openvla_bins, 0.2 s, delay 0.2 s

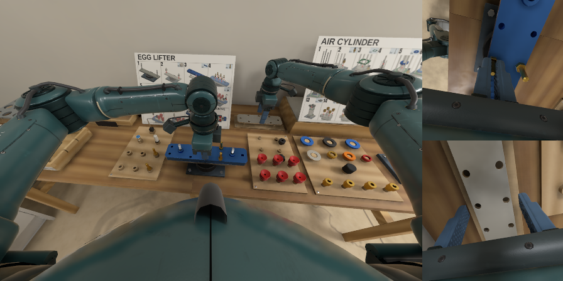R 232 -117 653, 0 66 75, -10 75 -66, 72. L -18 42 448, 0 64 77, 9 -76 64, 7. Base. Head 0 49. Camera 455, 0 -66 -75

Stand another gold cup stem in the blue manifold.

128 128 128 128 128 128 167 128 128 128 128 128 128 44 128 128 128 128 128
